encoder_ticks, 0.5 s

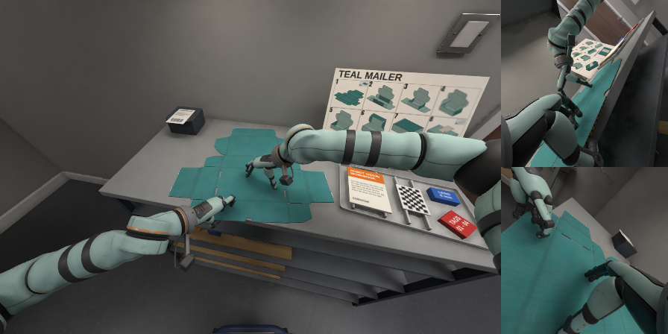R joints 97 53 -83 100 96 -50 28, 554 -34 855, 0 -1 -100, 54 84 -1, 81, tips 13 -10 103, 18 89 104, 4 90 105. L joints 39 56 -41 137 40 -58 54, 449 69 835, 31 -30 -90, -64 63 -43, 29, tips 13 -11 90, 13 -68 91, 5 -37 62. Torso joints 155. Base. Head 0 31. Camera 210 0 1267, 70 0 -71, 0 -100 0
3155,2652,1103,3188,3138,1479,2369,81,13,-10,103,18,89,104,4,90,105,2495,2679,1580,3607,2505,1391,2660,29,13,-11,90,13,-68,91,5,-37,62,155,0,0,2048,2047,2406

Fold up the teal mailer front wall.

3155,2646,1100,3181,3147,1473,2365,81,13,-10,103,18,89,104,4,92,105,2506,2679,1581,3606,2516,1384,2664,29,13,-11,90,13,-68,91,5,-37,62,154,0,0,2048,2046,2406
